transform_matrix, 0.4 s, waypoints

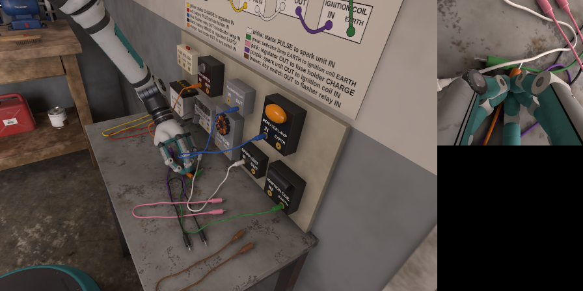R 595 -232 18, -7 -69 -72, -91 34 -24, 6, tips 0 -10 145, 9 -3 145, 7 9 145, -4 10 145, -10 -5 145. Base. Camera 216 -711 553, 59 55 -59, 71 -70 5
matrix: -0.411 -0.909 -0.068 0.595 -0.636 0.340 -0.693 -0.232 0.653 -0.242 -0.717 0.018; gripper: 0.006; thumb: 0.000 -0.010 0.145; index: 0.009 -0.003 0.145; middle: 0.007 0.009 0.145; ring: -0.004 0.010 0.145; little: -0.010 -0.005 0.145
base: 0.000 0.000 0.000

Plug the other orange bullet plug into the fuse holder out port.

matrix: -0.411 -0.909 -0.068 0.595 -0.635 0.339 -0.694 -0.233 0.654 -0.242 -0.717 0.017; gripper: 0.000; thumb: 0.000 -0.006 0.143; index: 0.003 -0.001 0.142; middle: 0.003 0.003 0.142; ring: -0.002 0.004 0.142; little: -0.003 -0.001 0.142
